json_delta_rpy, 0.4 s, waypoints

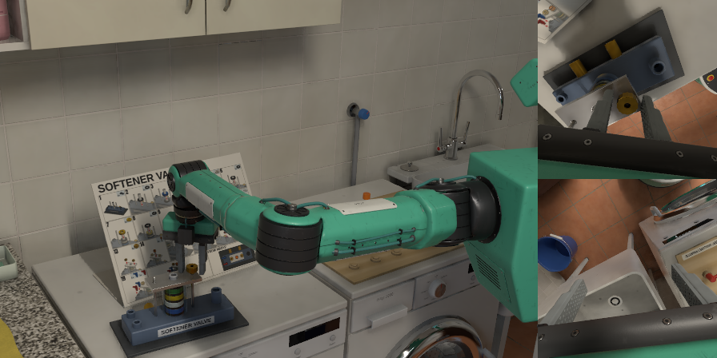R 461 -332 216, 0 0 -100, 0 100 0, 110. L 274 724 145, 1 0 -100, -42 -91 0, 36. Base. Camera -1030 911 869, 90 -25 -37, -26 -97 2

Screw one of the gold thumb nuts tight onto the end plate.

{"right": {"position": {"x": -0.3, "y": -0.3, "z": -0.1}, "rotation": {"roll": 0.0, "pitch": -0.1, "yaw": 0.0}}, "left": {"position": {"x": 0.0, "y": 0.4, "z": 0.7}, "rotation": {"roll": -0.4, "pitch": 0.1, "yaw": 51.3}}}
